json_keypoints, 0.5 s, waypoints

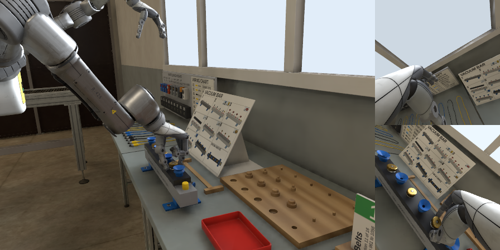R 474 -525 93, 0 -1 -100, 99 11 0, 21, tips 14 24 134, 16 77 135, 7 47 80, -11 44 71. L 674 -30 506, 0 0 -100, -100 0 0, 104, tips 9 10 133, 25 -112 135, 6 -113 135, -11 -113 131. Camera 85 -1242 415, 51 82 -24, 84 -54 -5
{"right": {"points": [474.3, -523.6, 212.6, 453.6, -527.5, 92.7, 494.6, -523.1, 92.6], "thumb": [14.2, 24.2, 134.1], "index": [16.1, 76.7, 135.0], "middle": [6.8, 46.7, 79.7], "ring": [-10.6, 43.5, 70.9]}, "left": {"points": [674.1, -30.1, 625.7, 612.0, -29.9, 505.8, 735.7, -29.8, 505.6], "thumb": [8.8, 9.9, 133.1], "index": [24.9, -112.5, 134.8], "middle": [6.5, -112.6, 135.3], "ring": [-11.4, -113.2, 131.3]}}

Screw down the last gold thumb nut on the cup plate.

{"right": {"points": [474.4, -526.1, 212.9, 458.0, -538.9, 92.9, 492.1, -515.2, 92.9], "thumb": [14.0, 24.7, 134.1], "index": [16.4, 76.6, 135.4], "middle": [7.2, 46.7, 79.3], "ring": [-10.6, 43.9, 70.4]}, "left": {"points": [674.0, -29.9, 625.7, 611.9, -29.7, 505.9, 735.6, -29.7, 505.6]}}
